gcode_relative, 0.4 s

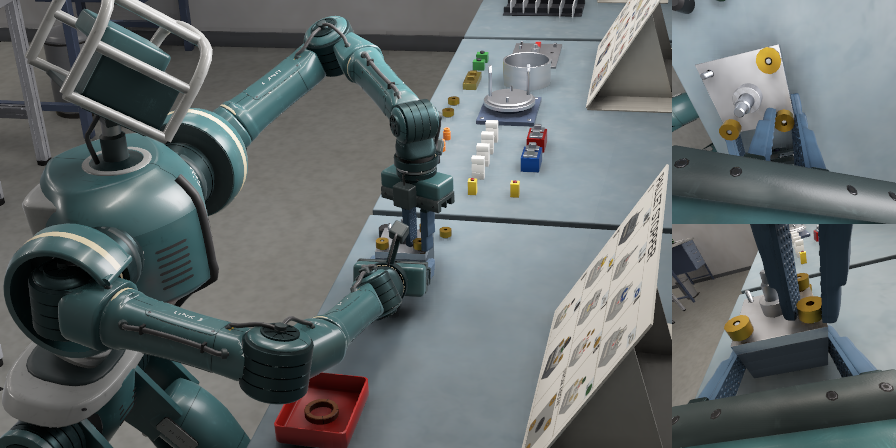R 397 218 27, -5 95 -30, 100 5 0, 84. L 428 218 75, 0 0 -100, 92 -39 0, 20. Base. Camera 798 -1342 943, -28 84 -46, 96 28 -7

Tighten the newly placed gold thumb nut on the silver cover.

T1 G91 G1 X0.0 Y0.0 Z0.0 A0.0 B0.0 C0.0 S73.9
T2 G91 G1 X-0.2 Y0.2 Z-0.1 A-0.1 B0.0 C-50.3 S0.3
